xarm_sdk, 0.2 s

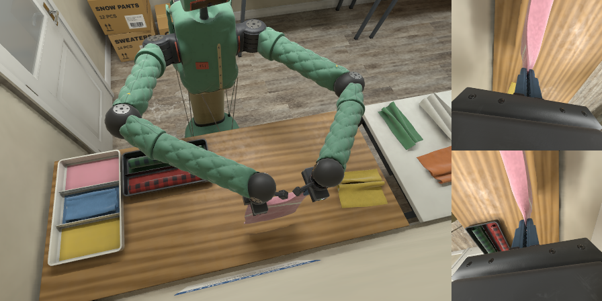R 909 8 396, 0 0 -100, 100 -2 0, 3. L 912 218 397, 0 0 -100, -100 1 0, 4. Base. Camera 1075 -143 1272, -42 11 -90, 23 97 1
right.set_servo_cartesian([909.3, 8.1, 395.9, 179.9, 0.0, 88.9])
right.set_gripper_position(27)
left.set_servo_cartesian([912.3, 218.4, 396.9, -179.9, -0.2, -90.4])
left.set_gripper_position(28)
base.move(0.0, 0.0, 0.0)

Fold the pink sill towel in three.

right.set_servo_cartesian([910.6, 8.7, 405.7, 179.8, 0.1, 88.9])
right.set_gripper_position(0)
left.set_servo_cartesian([913.9, 218.7, 406.8, -179.8, -0.1, -90.5])
left.set_gripper_position(36)
base.move(0.1, 0.0, 0.0)
